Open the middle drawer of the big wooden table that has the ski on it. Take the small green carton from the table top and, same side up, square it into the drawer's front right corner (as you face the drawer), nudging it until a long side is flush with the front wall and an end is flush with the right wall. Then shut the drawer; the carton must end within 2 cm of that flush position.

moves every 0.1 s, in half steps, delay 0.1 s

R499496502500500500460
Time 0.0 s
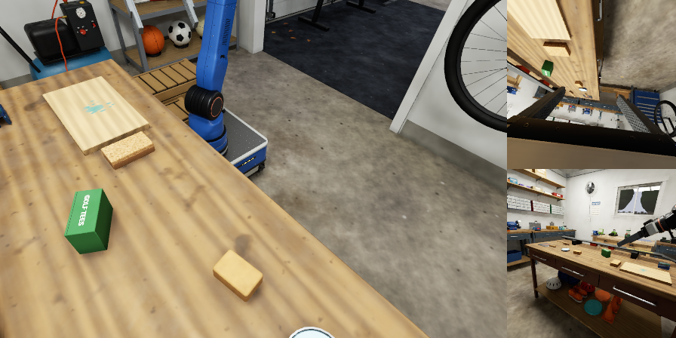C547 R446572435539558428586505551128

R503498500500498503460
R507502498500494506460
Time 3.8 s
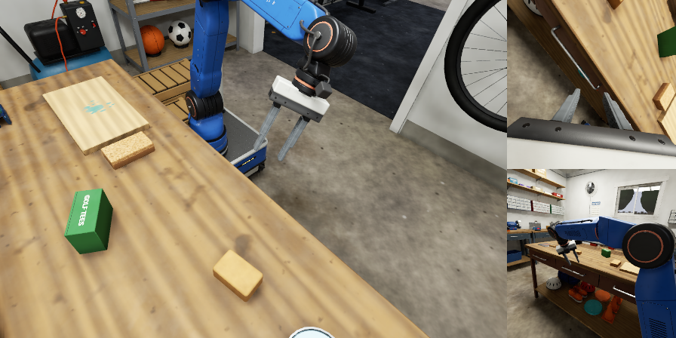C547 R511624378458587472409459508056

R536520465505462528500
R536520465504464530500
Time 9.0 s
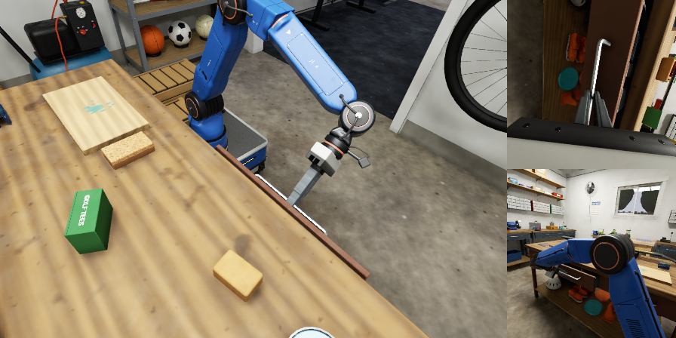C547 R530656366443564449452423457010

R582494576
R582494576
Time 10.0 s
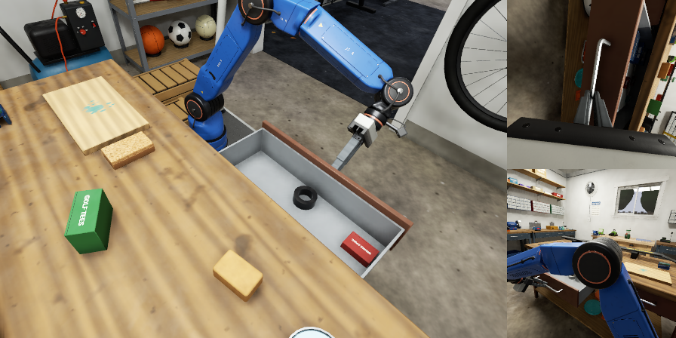C547 R562656394443564449452423457010

hold
hold
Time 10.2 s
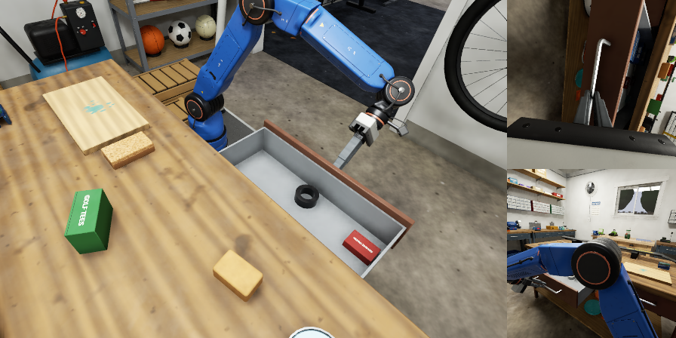C547 R563656395443564449452423457010

R499496502500500500500
hold
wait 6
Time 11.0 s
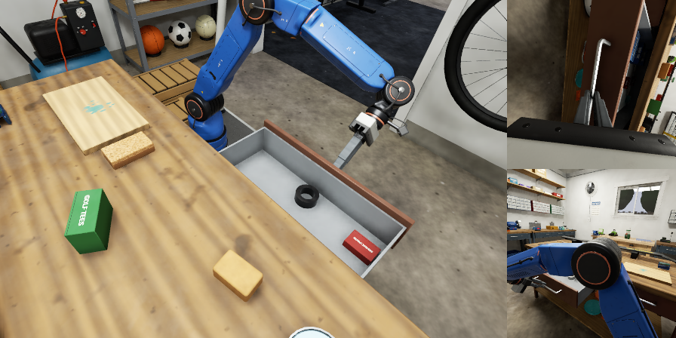C547 R563656395443564448453423457010

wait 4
R499496502500500500526
hold
hold
hold
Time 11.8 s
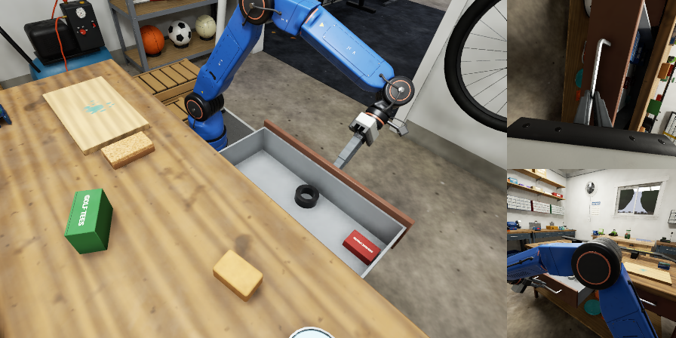C547 R563656395443564448453423457010

hold
hold
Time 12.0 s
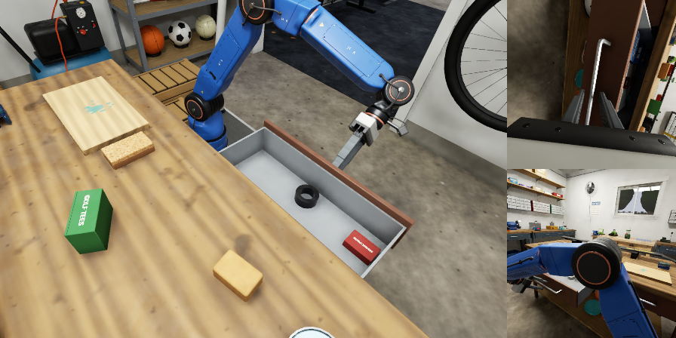C547 R563656395443564449453423457036

hold
R503490505
R509482514498500499540
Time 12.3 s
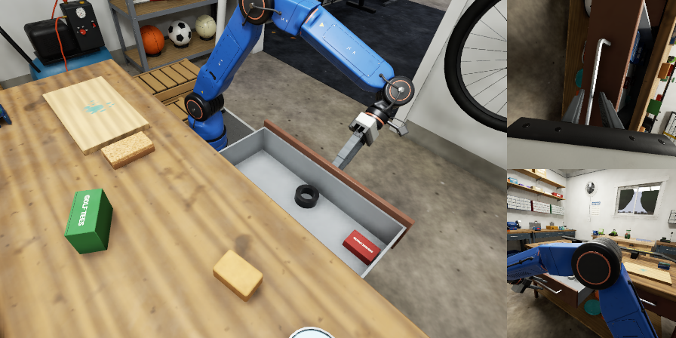C547 R563655395443564449453423457036

R517464520500500497540
R520444525501502496516
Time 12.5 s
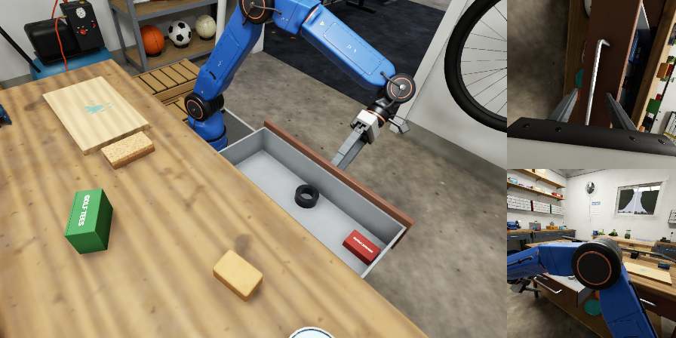C547 R564654397443564448452423457076

R501422514501504490500
R476406495502506483500
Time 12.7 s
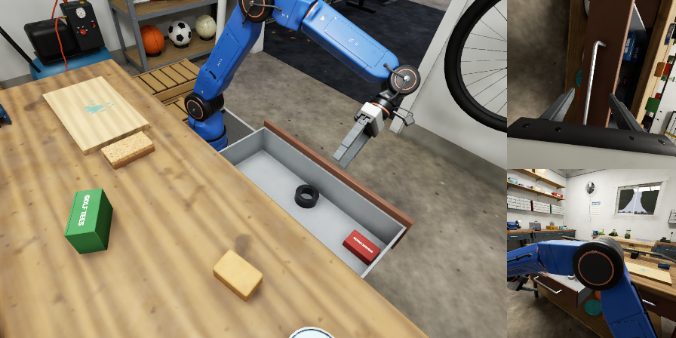C547 R567648399444565449450424457082

R453396481503506479500
R444398476503508479500
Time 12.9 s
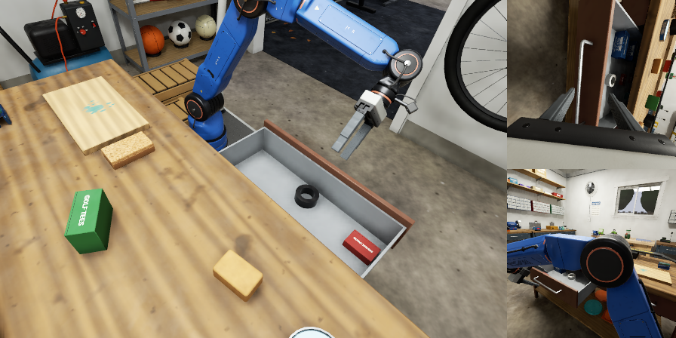C547 R562636397449571451443430458082

R436406471503508479500
R428416467503508479500
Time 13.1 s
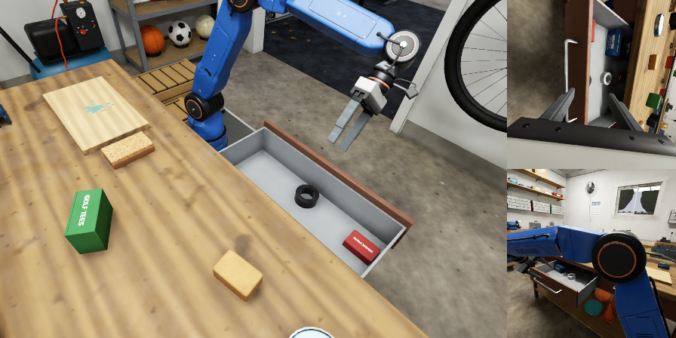C547 R556626394453575454436435459082

R418428463503506479500
R411442460501506480500
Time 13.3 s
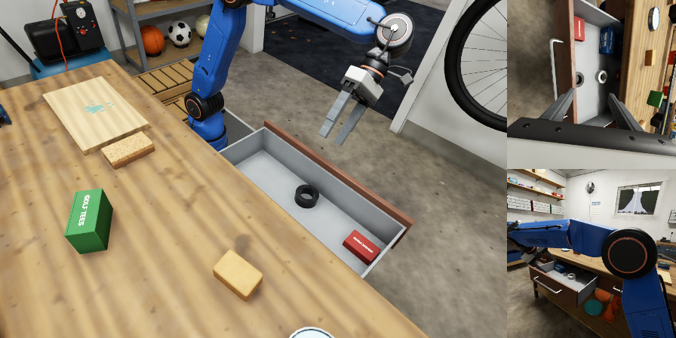C547 R548619390458579456431441460082

R403454456500506482500
R399462455502506483500
